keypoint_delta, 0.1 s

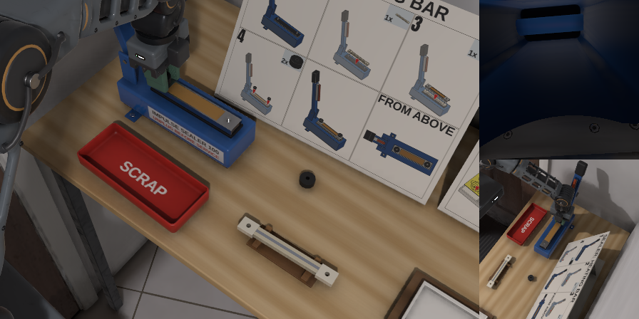R -115 725 688, 0 100 0, 51 0 86, 24. Camera 815, 2 81 58, 100 -2 0

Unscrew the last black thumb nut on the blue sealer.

R500500500520500505479500495
